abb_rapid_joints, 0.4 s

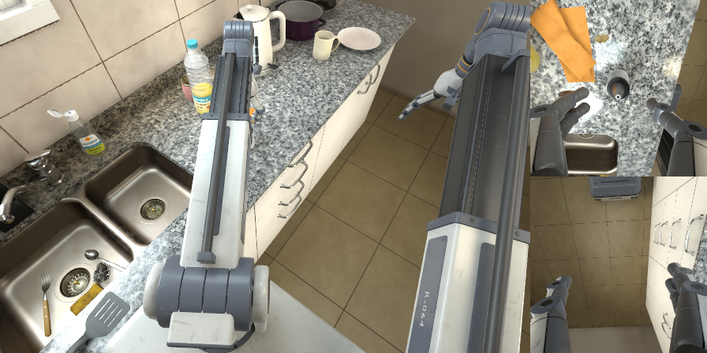R joints -16 107 250 0 -107 -74, 666 10 1137, 0 0 -100, 0 100 0, 126, tips 0 -75 146, 12 74 147, -12 74 147. L joints 34 100 135 0 -100 56, 502 480 1035, 0 0 -100, 0 -100 0, 78, tips 0 47 146, 12 -48 147, -12 -48 147. Torso joints 675. Camera 19 44 1634, 46 34 -82, 60 -80 0
T_ROB_R: MoveAbsJ [-16.3,107.1,250.4,0.0,-107.2,-73.8], vmax, fine, tool0;
T_ROB_R: g_MoveTo 126.1;
T_ROB_R: Set_thumb [0.0,-74.9,145.6];
T_ROB_R: Set_index [11.5,73.6,146.7];
T_ROB_R: Set_middle [-11.5,73.6,146.7];
T_ROB_L: MoveAbsJ [34.4,99.9,134.9,-0.1,-99.8,55.5], vmax, fine, tool0;
T_ROB_L: g_MoveTo 77.7;
T_ROB_L: Set_thumb [0.0,47.0,145.7];
T_ROB_L: Set_index [11.5,-47.8,147.0];
T_ROB_L: Set_middle [-11.5,-47.8,147.0];
Set_torso [674.8];

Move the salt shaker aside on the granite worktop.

T_ROB_L: MoveAbsJ [34.5,94.4,126.1,-0.1,-94.3,55.5], vmax, fine, tool0;
T_ROB_L: g_MoveTo 77.9;
T_ROB_L: Set_thumb [0.0,48.3,145.7];
T_ROB_L: Set_index [11.5,-46.8,146.0];
T_ROB_L: Set_middle [-11.5,-46.8,146.0];
